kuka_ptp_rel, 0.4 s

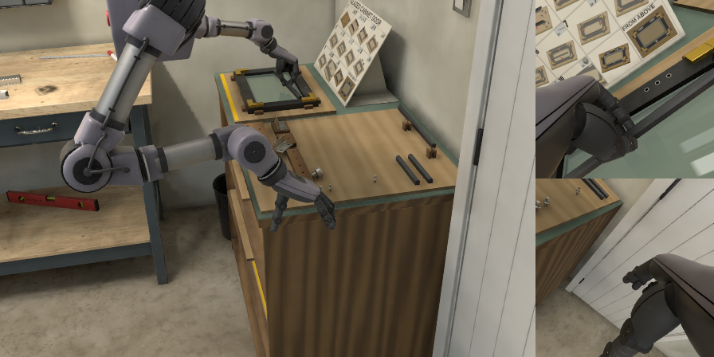R joints -42 14 136 0 -58 8, 257 -318 93, -1 -10 -100, 100 5 -2, 96, tips 15 -12 123, 26 105 124, 5 106 125, -16 106 122, -40 102 103. L joints -3 50 73 62 -41 -15, 431 624 41, 0 -2 -100, -100 -6 0, 6, tips 15 -34 124, 21 -56 125, 5 -56 125, -12 -42 56, -28 -40 51. Torso joints 598. Base. Camera 17 -1375 843, 14 85 -51, 98 -18 -4

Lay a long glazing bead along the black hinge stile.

R: PTP_REL {A1 -0.06, A2 0.02, A3 0.01, A4 -0.01, A5 0.03, A6 0.03}
L: PTP_REL {A1 2.46, A2 -0.17, A3 -2.81, A4 4.67, A5 -2.04, A6 -8.50}
L: GRIP(0.0)
